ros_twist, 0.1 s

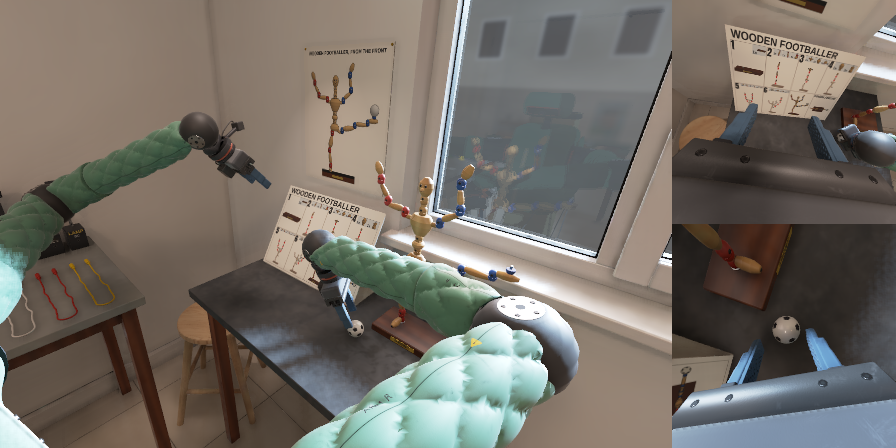R 767 54 60, 22 -33 -92, -84 -55 0, 60. L 727 383 362, 70 -6 -71, -5 -100 4, 71. Camera 216 -413 630, 66 63 -39, 70 -72 2

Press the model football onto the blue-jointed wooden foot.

right_twist: {linear: {x: 0.000, y: -0.001, z: 0.000}, angular: {x: 0.00, y: 0.00, z: 0.00}}
right_gripper: {position: 0.060}
left_twist: {linear: {x: 0.000, y: -0.001, z: 0.000}, angular: {x: 0.00, y: 0.00, z: 0.00}}
left_gripper: {position: 0.071}
